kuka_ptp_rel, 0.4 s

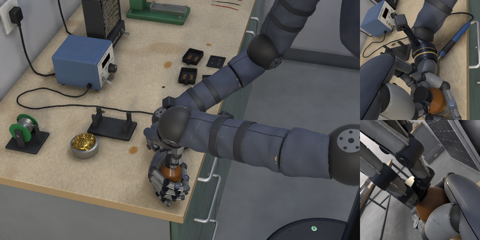R joints 10 14 -5 59 108 -66 -25, 497 -120 56, -18 98 -14, 98 18 0, 0, tips 15 41 119, 20 50 121, 5 45 121, -12 51 120, -28 80 110. L joints 66 -3 -89 55 99 -54 -55, 501 -166 115, 0 0 -100, 22 98 0, 17, tips 12 -30 124, 25 -61 125, 5 -64 125, -10 -41 57, -22 -41 52. Torso joints 857. Camera 861 527 941, -36 -65 -67, -87 49 -1

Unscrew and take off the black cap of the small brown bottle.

R: PTP_REL {A1 -0.03, A2 -0.01, A3 -0.01, A4 0.06, A5 -0.02, A6 0.03, A7 0.02}
L: PTP_REL {A1 0.74, A2 3.05, A3 -2.79, A4 7.23, A5 -6.98, A6 6.89, A7 17.04}
L: GRIP(2.8)
L: SET_thumb({thumb_x 2.3, thumb_y -2.9, thumb_z -2.1})
L: SET_index({index_x -0.2, index_y 1.3, index_z -0.7})
L: SET_middle({middle_x 0.3, middle_y 0.4, middle_z -0.9})
L: SET_ring({ring_x 0.1, ring_y -1.1, ring_z -1.1})
